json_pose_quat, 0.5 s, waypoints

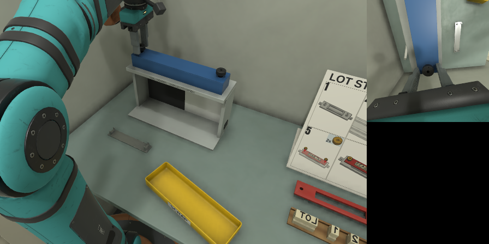R 527 107 252, 1 0 -100, -100 3 -1, 42. Camera -112 -262 627, 68 24 -69, 34 -94 2
{"arm": {"position": [0.527, 0.107, 0.252], "rotation": [0.003, -0.698, 0.716, -0.002], "gripper": 0.042}}

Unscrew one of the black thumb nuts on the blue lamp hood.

{"arm": {"rotation": [0.002, -0.249, 0.968, -0.006]}}
